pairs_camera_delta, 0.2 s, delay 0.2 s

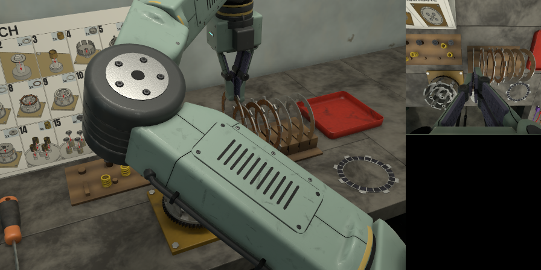R 58 -84 777, 4 82 58, 93 -24 28, 1. Base. Camera 538, -3 -82 -57

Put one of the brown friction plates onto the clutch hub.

position x=-22 y=-11 z=-33 rotation rx=+4.7 ry=+2.6 rz=-8.1 grip=-1 | base forward=+0 left=+0 turn_left=+0.0
